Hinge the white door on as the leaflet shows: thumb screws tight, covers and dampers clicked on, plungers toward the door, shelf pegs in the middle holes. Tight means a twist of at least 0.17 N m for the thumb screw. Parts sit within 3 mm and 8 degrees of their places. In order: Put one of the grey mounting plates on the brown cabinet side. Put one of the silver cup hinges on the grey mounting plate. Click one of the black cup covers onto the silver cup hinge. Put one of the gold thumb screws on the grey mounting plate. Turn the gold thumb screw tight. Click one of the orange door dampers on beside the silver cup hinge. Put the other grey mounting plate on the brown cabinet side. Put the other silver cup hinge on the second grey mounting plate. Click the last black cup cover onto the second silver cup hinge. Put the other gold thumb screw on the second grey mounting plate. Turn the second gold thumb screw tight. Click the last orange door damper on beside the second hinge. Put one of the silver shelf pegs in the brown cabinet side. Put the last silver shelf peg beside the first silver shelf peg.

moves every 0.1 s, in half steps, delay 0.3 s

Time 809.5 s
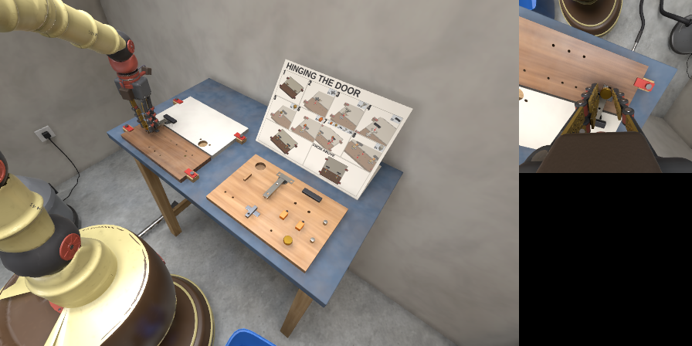C549 R402647439498600500404498528026e396527346

hold
hold
hold
R501496496500546500500
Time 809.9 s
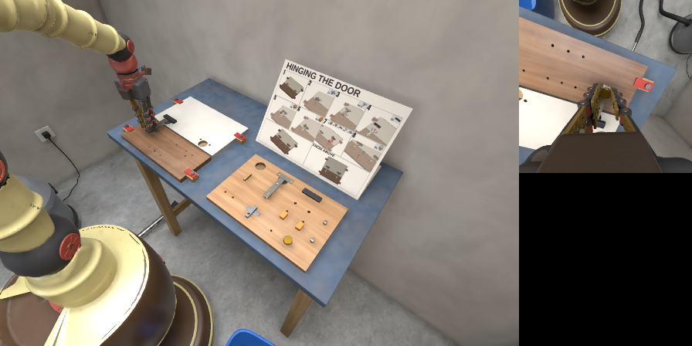C549 R402647439498600500404498528022e395527346

R501496496500592500500
R501496496500618500500
R503496497500618500500
R503496497500618500500
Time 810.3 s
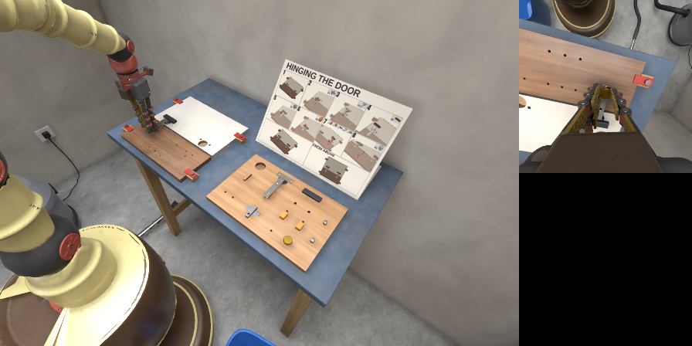C549 R402647439498600500412498547022e395527346

R503496497500618500500
R501496496500620500500
R501496496500620500500
R501496496500620500500
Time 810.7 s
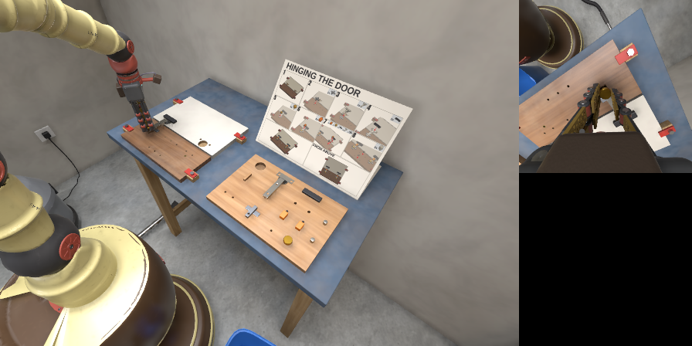C549 R403647438499600502473498596022e396527346

R501496496500618500500
R501496496500618500500
R501496496500620500500
R501496496499620502500
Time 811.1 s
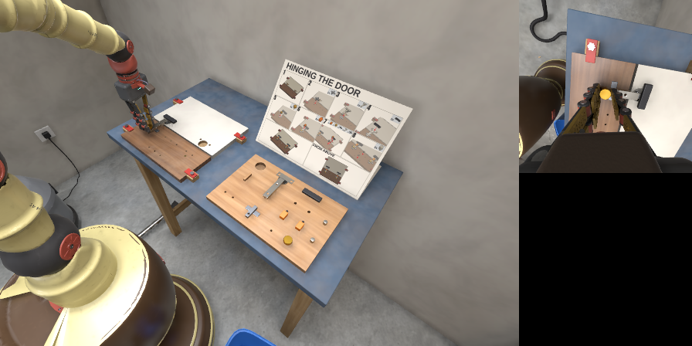C549 R404647437500600502553498585022e395527346

R501496496499620502500
R501496496499618502500
R501496496500618500500
R501496496500618500500
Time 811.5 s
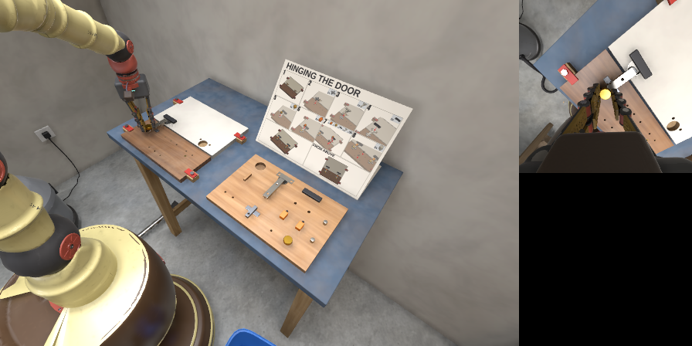C549 R403647436502600501598498518022e395527346

R501496496499618502500
R501496496499618502500
R501496496500618500500
R501496496500618500500
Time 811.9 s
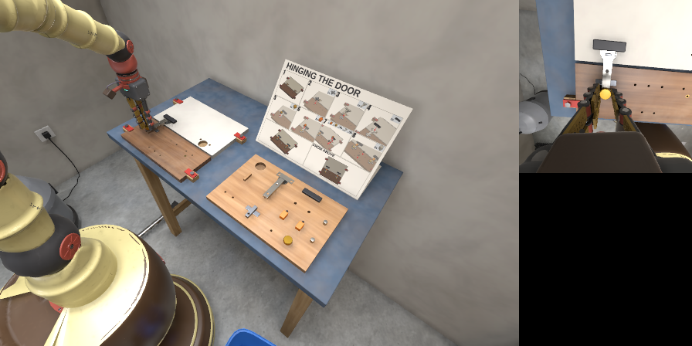C549 R402647436502600500580498440022e395527346

R501496496500618500500
R501496496500618500500
R501496496500616500500
R501496496500610500500
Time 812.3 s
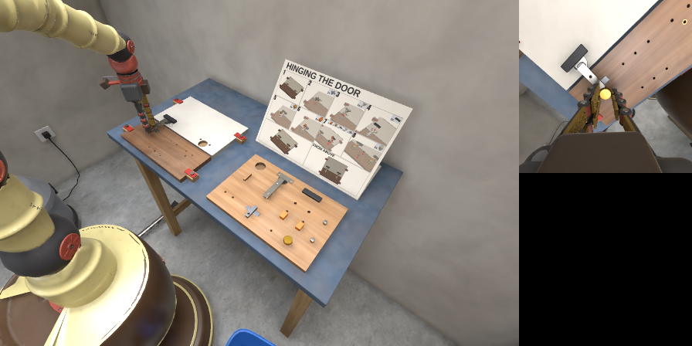C549 R401647436500600498510498400022e396527346

R501496498500600500500
R501496498500588500500
R501496496500574500500
R501496496501550498500
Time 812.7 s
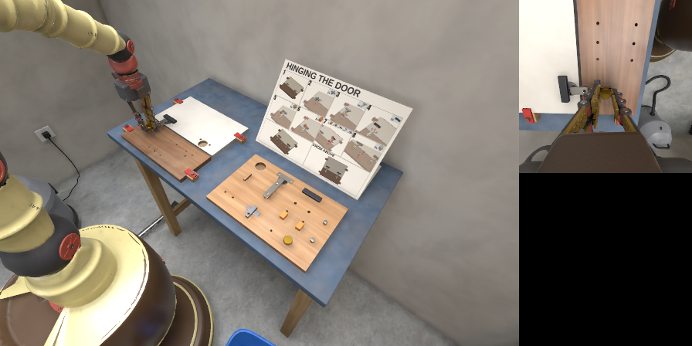C549 R401647437499600499437498423022e396527346

R501496496500528500500
R501496498500486500500
hold
hold
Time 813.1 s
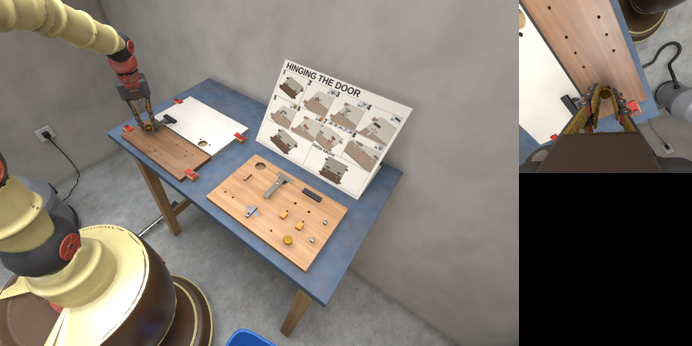C549 R401647438499600500410499456022e395527346

hold
hold
R501498498500496500515
R501498498500498500513
hold
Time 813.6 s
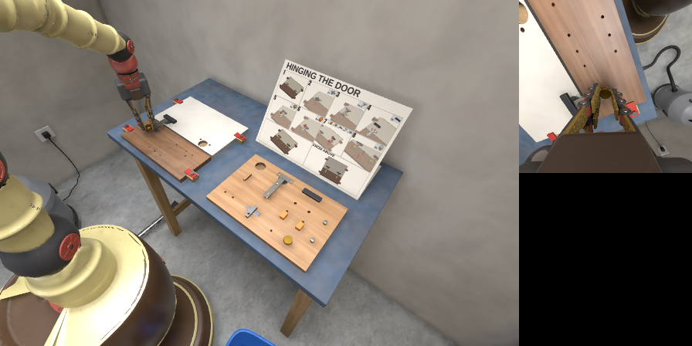C549 R401647438498600499413498450022e396527346

hold
hold
R499496496
hold
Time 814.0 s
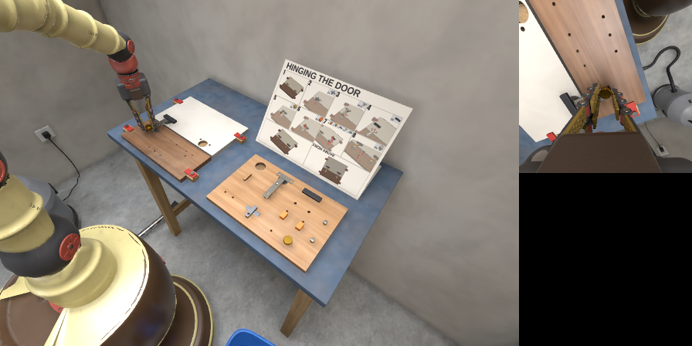C549 R401647438498600499414498450027e396527346

hold
R501490498
R501478498
R509468490500490500500
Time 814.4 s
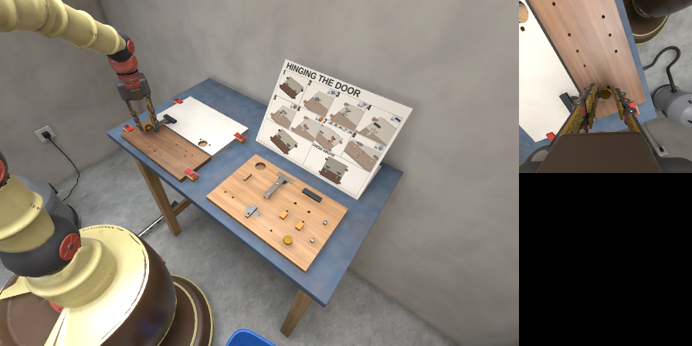C549 R401647438498600499414498450035e396527346

R526468479502476501500
R547474462500464500500
R569484448500462500500
R584492440500460500495
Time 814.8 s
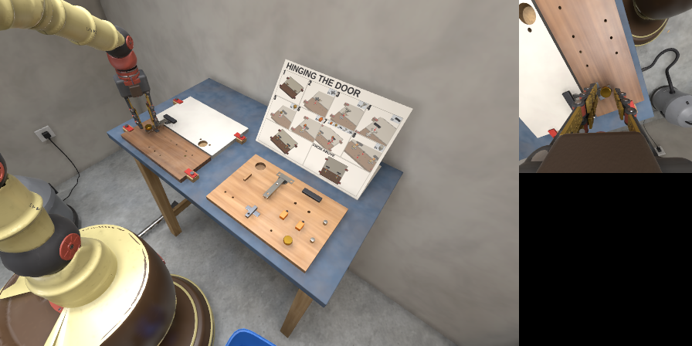C549 R402643437498600499416498446035e396526345

R591496432500460500500
R593496431501460498500
R594498429499462497505
R594500429499460497500
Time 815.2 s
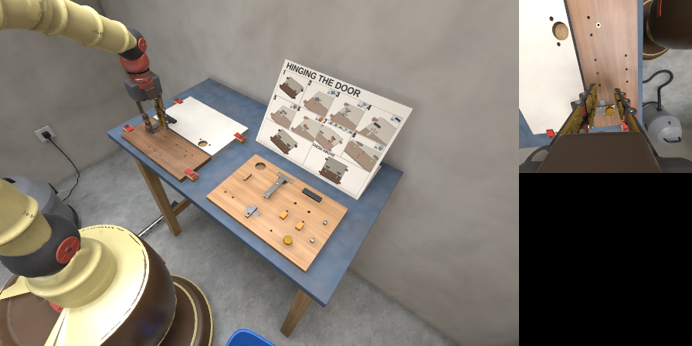C549 R416641427498600499434498425035e398524337

R594498429499460497500
R594498427499460497500
R596496427499460497500
R596498429499460497500
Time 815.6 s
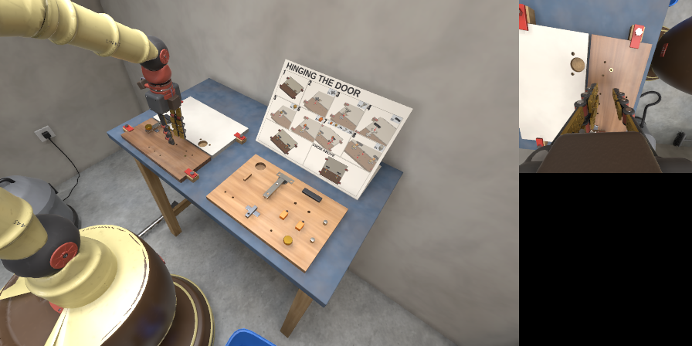C549 R435641412498600499457498410030e401522329

R597498430499462497500
R597498430499462497500
R598496428499460497500
R596494429499460496500
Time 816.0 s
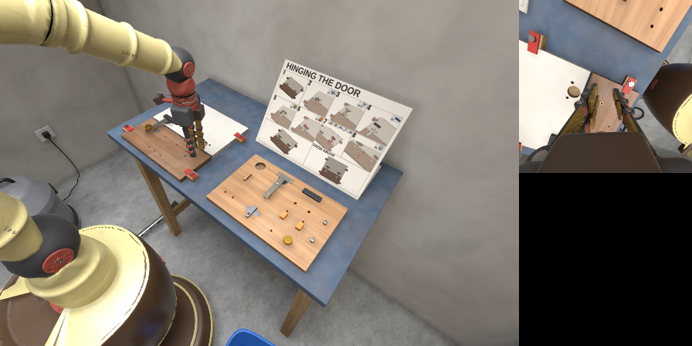C549 R454641398498600499483499401030e404522324

R596496429499460496500
R596496429499460497500
R598498428499460497500
R598498428499460497500
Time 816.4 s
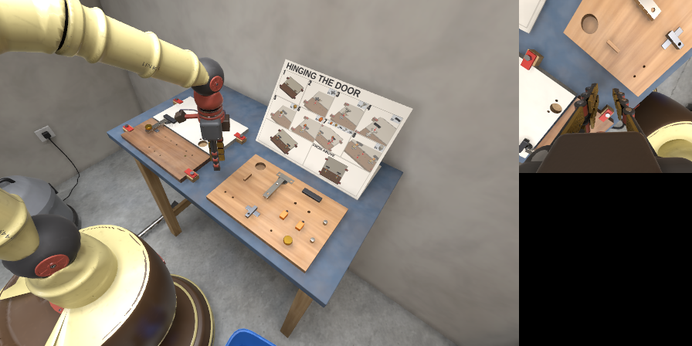C549 R473641384499600499511499401030e408522322

R596500427499460497500
R594498429499462497500
R594498429499462497500
R591498432499460497500
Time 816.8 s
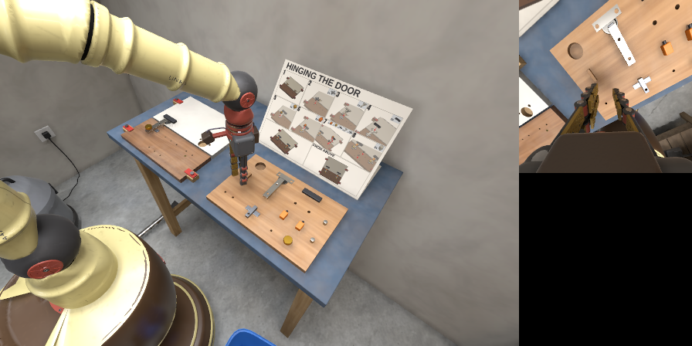C549 R493641369500600500538500408030e416523322

R585500437499460497500
R573504447499460497500
R559510458499460497500
R543514471499468497500
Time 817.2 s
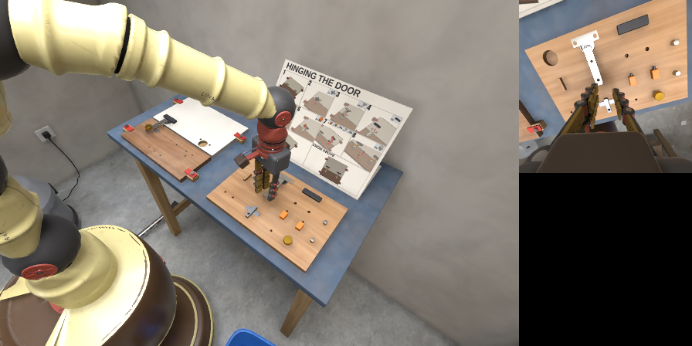C549 R512641355500600500562500422030e426525321

R524518484
R509516492
R501508498499500497500
R498498499
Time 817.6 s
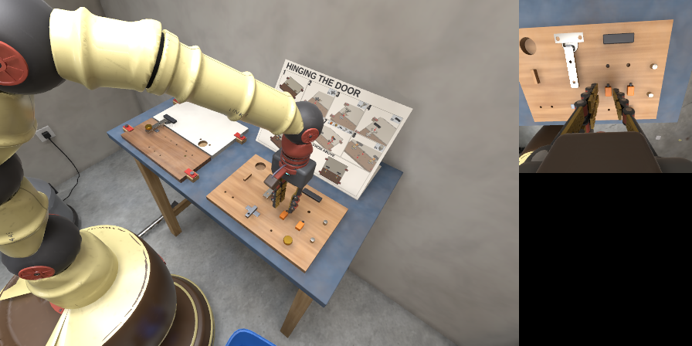C549 R524644347500600500579500439030e435529320

hold
hold
hold
hold
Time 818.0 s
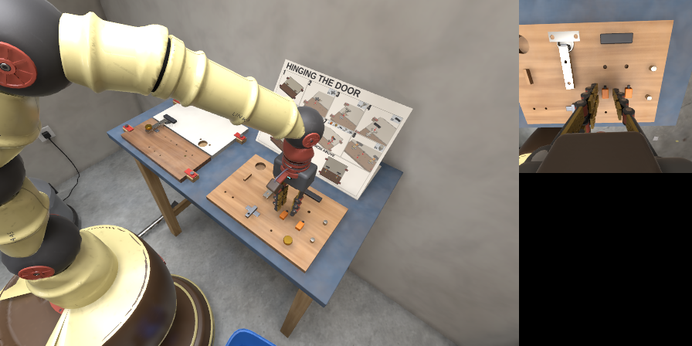C549 R525646347501600500579499439030e437529320

R496496501
hold
R496496501
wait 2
R495500496
R492504493
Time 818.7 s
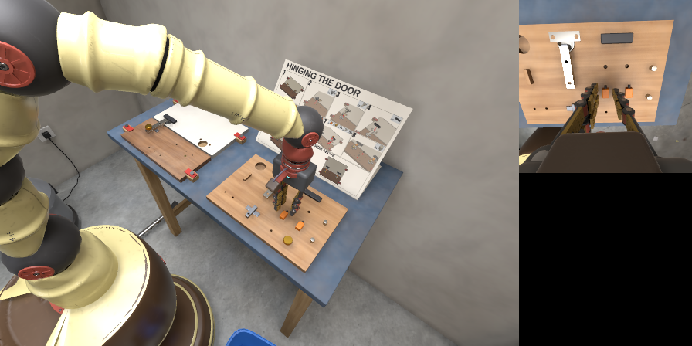C549 R524646347501600500579499439030e436529320

R490510491501502498500
R492514491
R495514494500502500500
R496514499
R497512501
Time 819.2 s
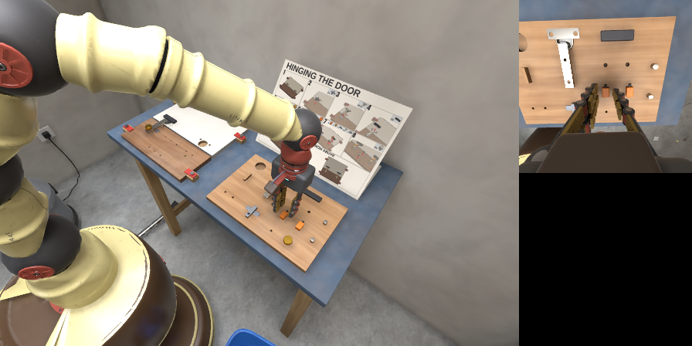C549 R524647346501600500579499439030e436529320

R496508501
hold
hold
R498496499499500497470
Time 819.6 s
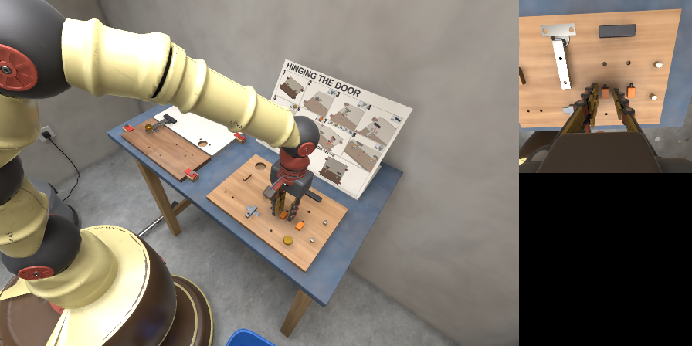C549 R523651345501600500578499438030e437530320

hold
R498496499500500500500
R498496499
hold
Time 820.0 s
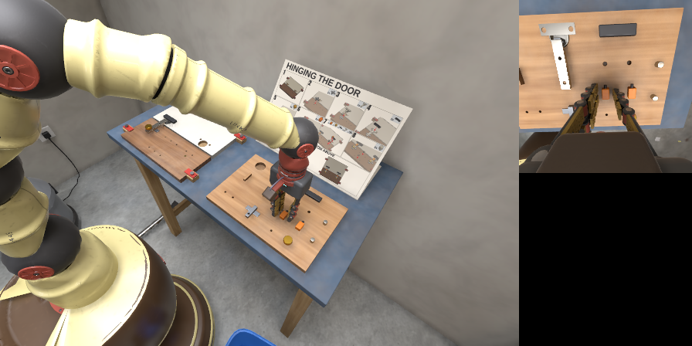C549 R523651345502600499578498438030e437530320

hold
hold
hold
hold
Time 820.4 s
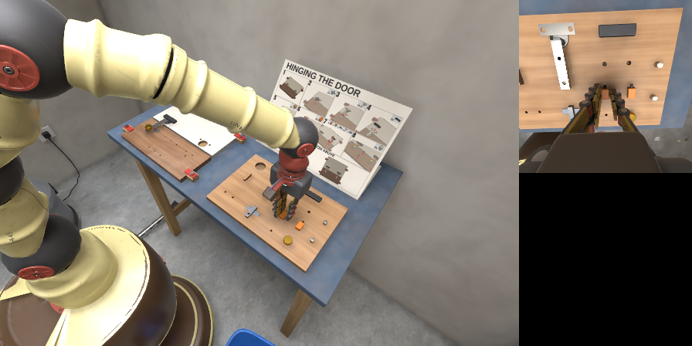C549 R523651345502600499578498438016e437530320

hold
hold
R498492499
R498488499
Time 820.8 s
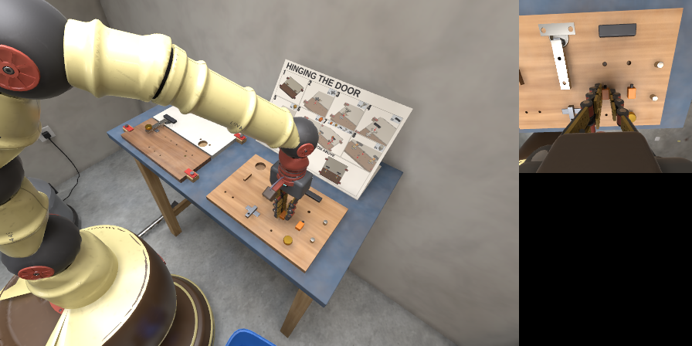C549 R523651345502600499578498438015e437530320

R498482499
R496480501
R496480501
R498484499
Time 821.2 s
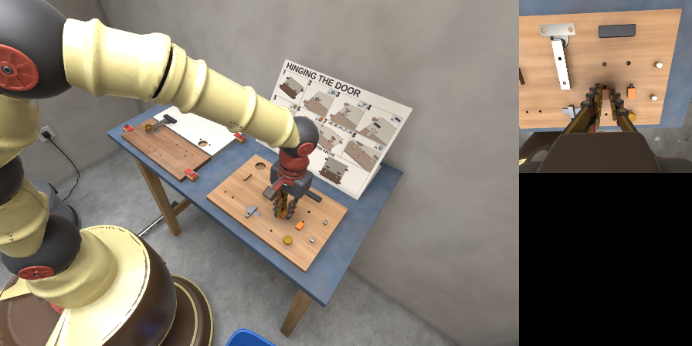C549 R523650345502600499578498438015e437530320

hold
hold
hold
hold
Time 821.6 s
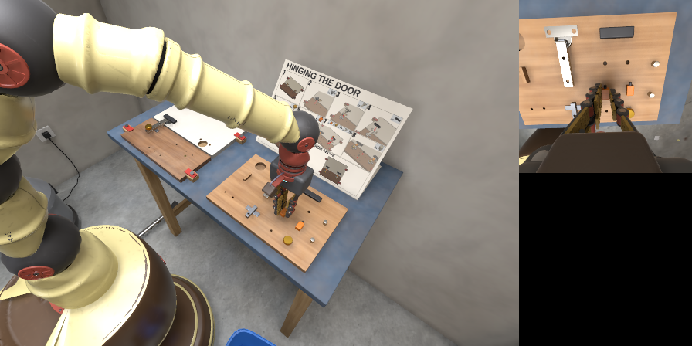C549 R523647345502600499578498438015e436529320

R492486504
R484476510
R470470522
R456476534
R441484548
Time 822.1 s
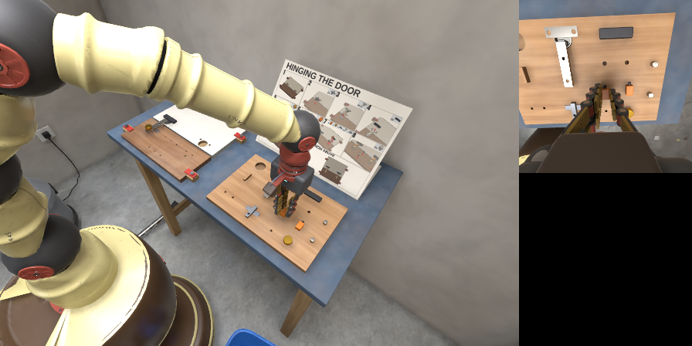C549 R523647345501600499578498438015e435529320

R430490562
R420494569
R416496574
R412498573
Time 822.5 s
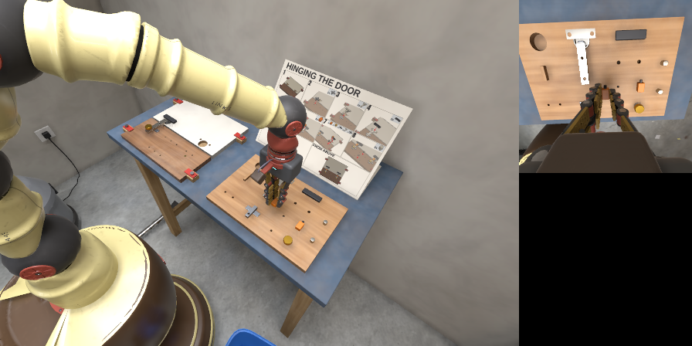C549 R515642352502600499578498438015e428526320

R411500575
R411498575
R411498575
R411496575
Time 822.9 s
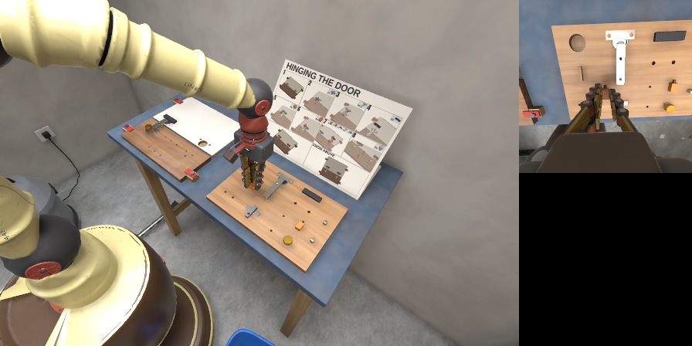C549 R499642367502600499578497438015e419524322

R413498576
R414498574
R414498574
R414496574
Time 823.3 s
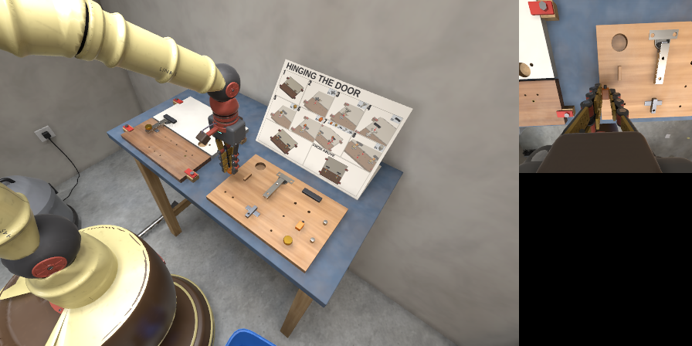C549 R481642382503600498578497438015e412523324

R414496574
R413498576
R413498577
R413496577
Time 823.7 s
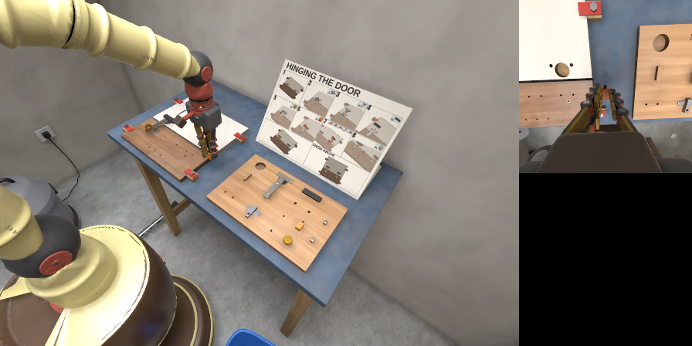C549 R464642397503600499578497438015e408523327

R413496576
R413496576
R415498576501502503500
R414498574
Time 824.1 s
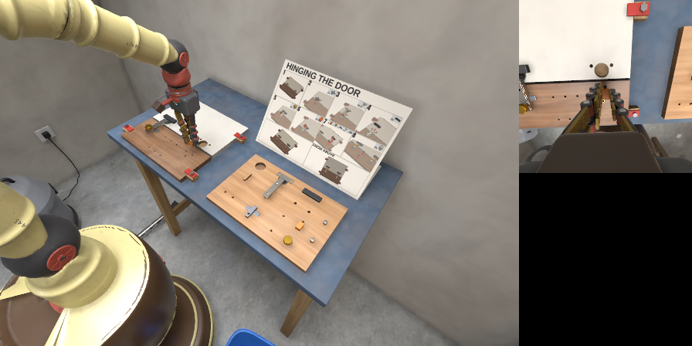C549 R446642413503600498578497438015e405524333

R415500572
R420500569
R428500563
R440504552
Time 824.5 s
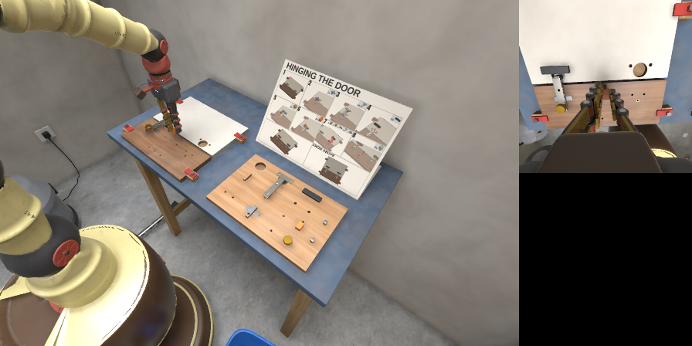C549 R428642428502600498578497437015e402525342

R452508539
R469510526
R483510515
R492506506
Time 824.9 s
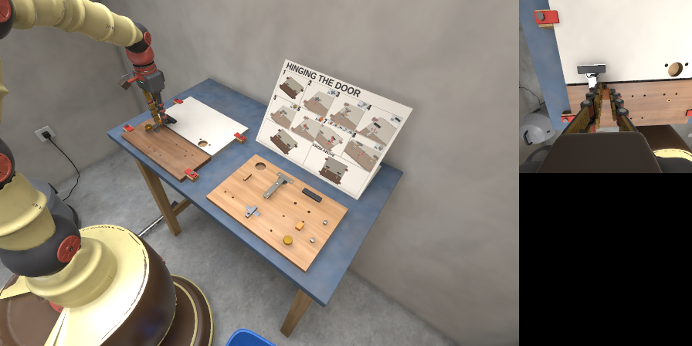C549 R413643442502600498578497437015e399528351

hold
hold
hold
hold
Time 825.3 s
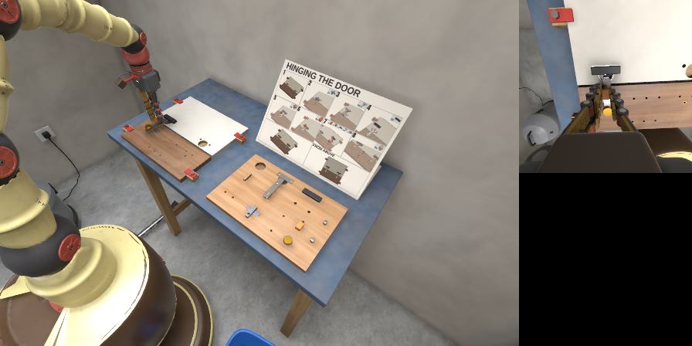C549 R409646446502600499578498437015e398530355

R501498496
R502498494
R504496495
hold
hold
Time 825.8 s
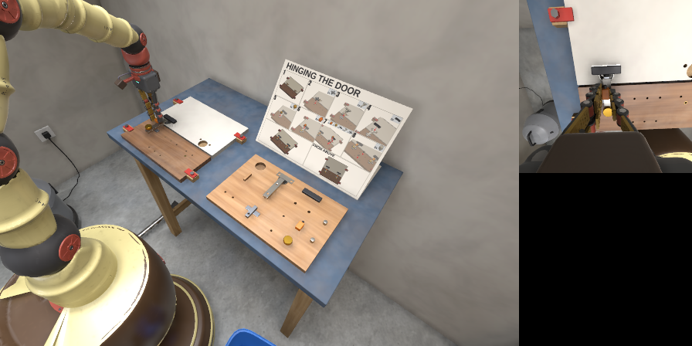C549 R409646446502600499578498437015e398530355

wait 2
R500498494
R499500491
hold
R499500496
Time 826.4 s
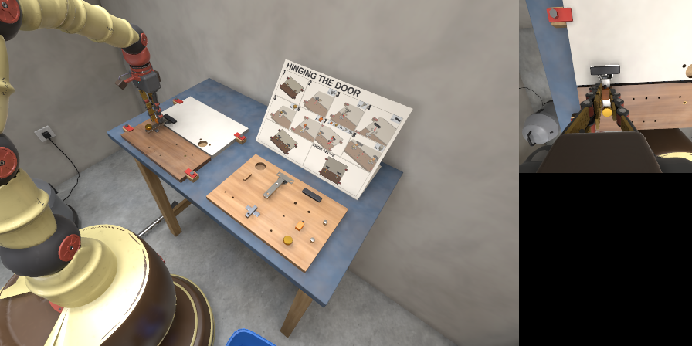C549 R409646445502600499578498437015e398530354

R501500498
R501504498
R501504498
R501506498
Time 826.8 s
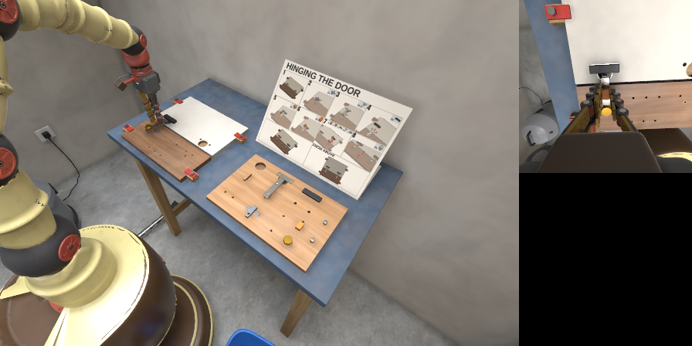C549 R409646445502600499578498437015e398530354

R501508496
R501512496
R501498498500500500500
hold
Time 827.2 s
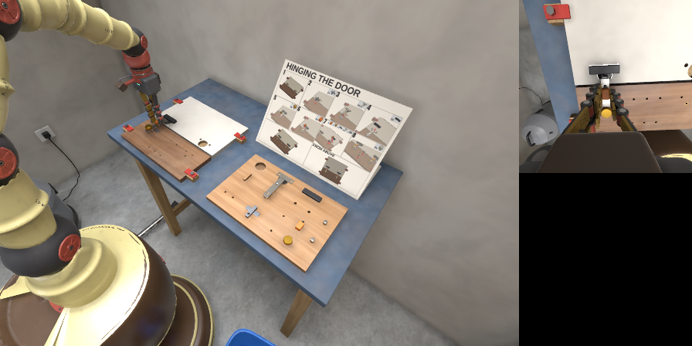C549 R409647445502600499578498437015e398530354

hold
hold
hold
hold
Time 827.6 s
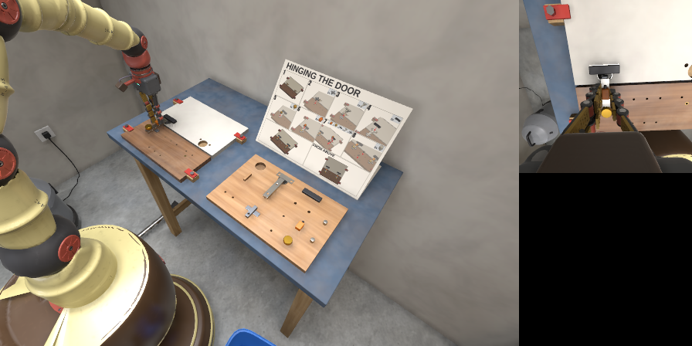C549 R409647445501600499578498437015e398530354

R501494498
R501492498
hold
hold
R501492498500500500514
R501492498500500500512
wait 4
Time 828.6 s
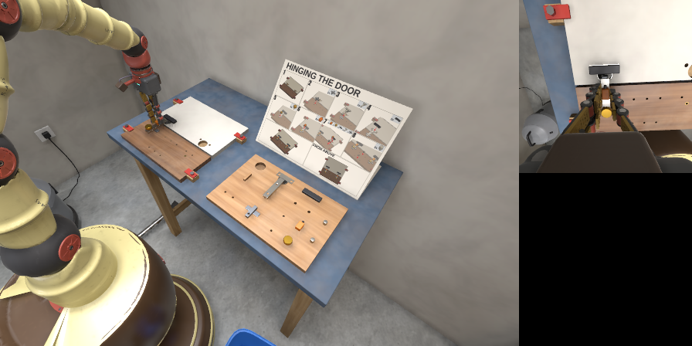C549 R409647445501600499578499437015e398530354

R499498496
hold
R499490496
R501478496
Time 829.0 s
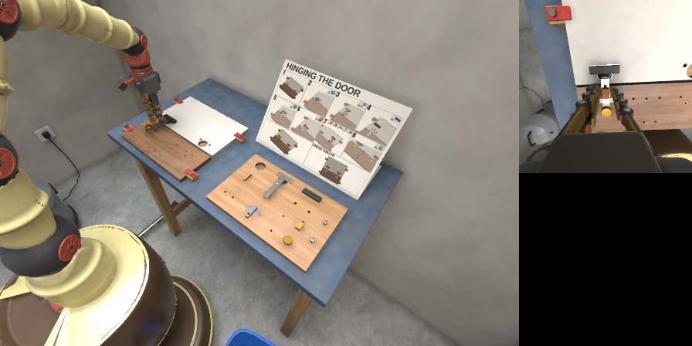C549 R409647445501600499578499437027e398530354

R511470487
R527470469
R546478447500500500497
R562486429
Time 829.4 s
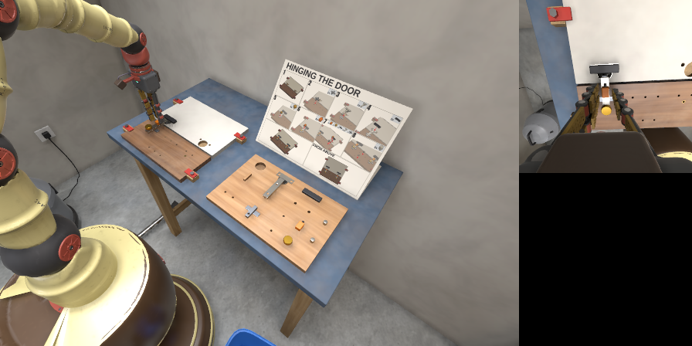C549 R409644445501600499578498437027e398530353

R571494420
R578496413
R580498412498500499507
R583498411
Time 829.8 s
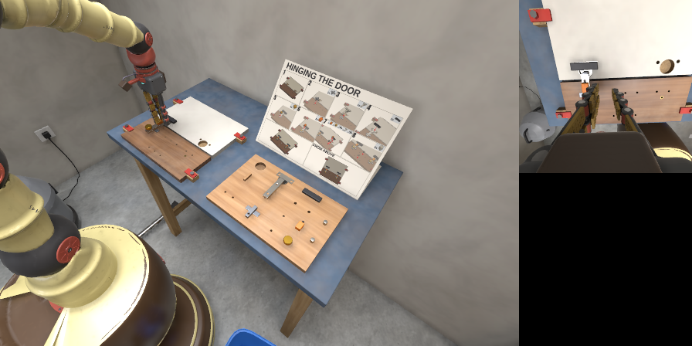C549 R419641434501600500578499437027e400526345

R584498411499500497500
R584496411
R583496409
R583496411
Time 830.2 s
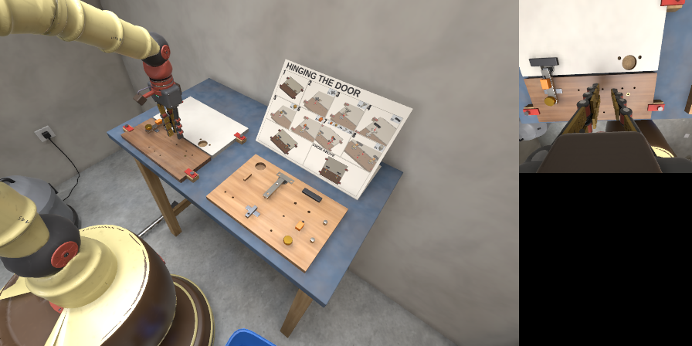C549 R435641416500600500578500437024e402523333

R584496413
R584496411
R585496409
R583496409
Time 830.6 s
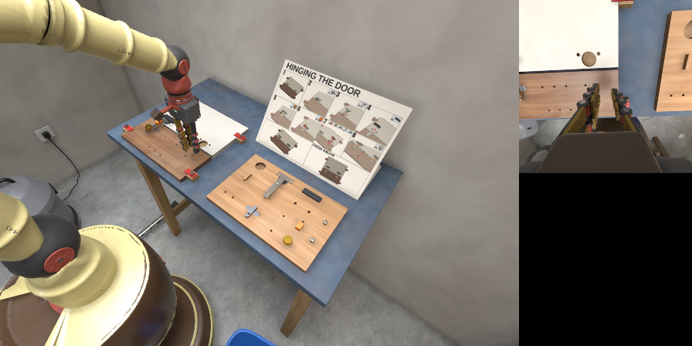C549 R452641399501600500578500437024e403522324

R583496409
R583496409
R585496409
R584496411
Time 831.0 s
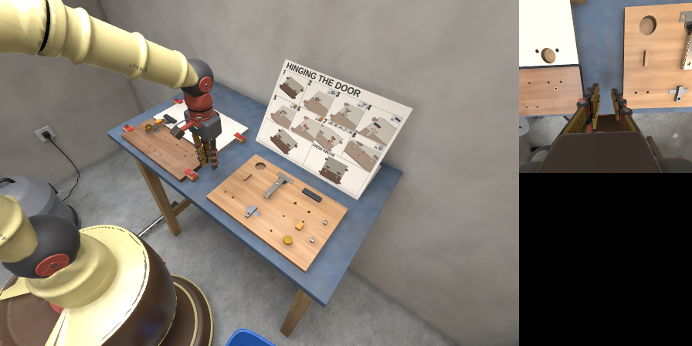C549 R469641381501600501578500437024e404521319

R581498414
R576500419
R566504429
R553510443
